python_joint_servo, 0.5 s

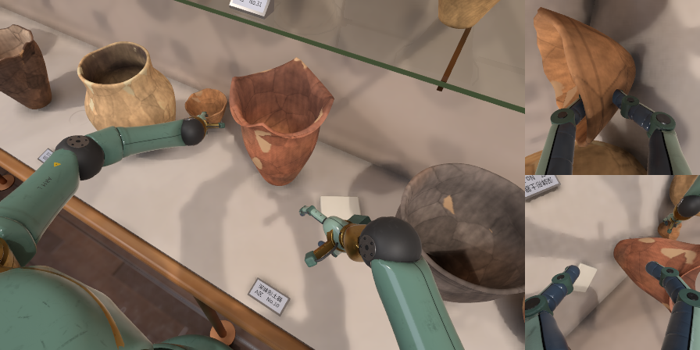R joints 134 75 -114 119 121 -59 -34, 391 -172 932, 23 60 -77, 24 73 64, 51, tips 0 -31 97, 0 31 97. L joints 83 31 -99 55 -150 48 -94, 642 273 726, 70 37 -61, -54 -29 -79, 0, tips 0 4 95, 0 -7 97. Torso joints 235. Camera 142 -245 1434, 48 32 -81, 52 -85 -3
right.servo_j([2.331, 1.310, -1.984, 2.073, 2.117, -1.024, -0.588])
right.gripper.move(0.051)
right.move_thumb(0.000, -0.031, 0.097)
right.move_index(0.000, 0.031, 0.097)
left.servo_j([1.455, 0.539, -1.720, 0.952, -2.617, 0.837, -1.638])
left.gripper.move(0.000)
left.move_thumb(0.000, 0.004, 0.095)
left.move_index(0.000, -0.007, 0.097)
torso.move(0.235)

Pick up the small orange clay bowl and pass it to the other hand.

right.servo_j([2.171, 1.324, -2.021, 2.140, 2.068, -0.706, -0.583])
right.move_thumb(0.000, -0.032, 0.096)
left.servo_j([1.529, 0.689, -1.725, 1.319, -2.641, 0.942, -1.641])
left.move_thumb(0.000, -0.018, 0.079)
left.move_index(0.000, 0.026, 0.067)
